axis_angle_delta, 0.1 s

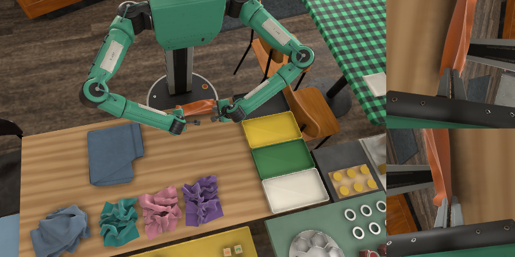R 422 -100 54, -58 26 -77, 80 -1 -60, 4. L 420 78 53, -59 -26 -77, -79 0 61, 4. Base. Camera 1034 -239 1293, -39 13 -91, 25 97 3

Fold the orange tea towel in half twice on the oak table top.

right position: 2.3 0.0 -0.4; rotation: 0.14 0.99 0.00 1.1; gripper: 0.4
left position: 2.3 0.1 -0.5; rotation: 0.13 0.99 0.00 0.6; gripper: 0.4
base: 0.0 0.0 0.0
